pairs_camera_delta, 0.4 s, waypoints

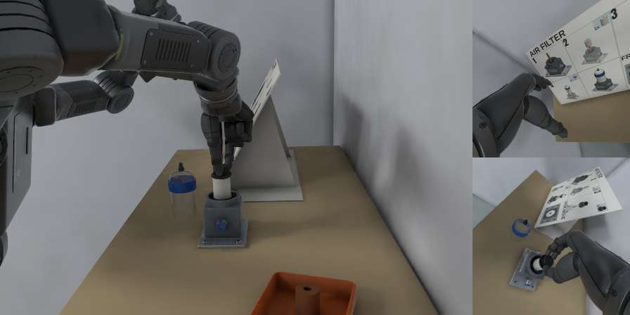R -26 11 835, 4 97 26, 19 -26 95, 19, tips 15 29 124, 24 63 125, 6 63 124, -10 43 56, -22 42 51. L -101 -219 1281, 4 97 26, -97 10 -21, 96, tips 15 12 123, 21 -106 124, 4 -106 125, -13 -107 122, -28 -104 102. Base. Camera 357, -4 -96 -26

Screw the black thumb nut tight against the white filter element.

R: position x=+0 y=+1 z=+0 rotation rx=+0.0 ry=+0.1 rz=-0.2 grip=+6 thumb thumb_x=+1 thumb_y=-3 thumb_z=+0 index index_x=+0 index_y=+4 index_z=+0 middle middle_x=+0 middle_y=+4 middle_z=+0 ring ring_x=+0 ring_y=+0 ring_z=+0 little little_x=+1 little_y=-1 little_z=+0 | L: position x=+1 y=+0 z=+0 rotation rx=+0.0 ry=+0.0 rz=+0.0 | base forward=+0 left=+0 turn_left=+0.0
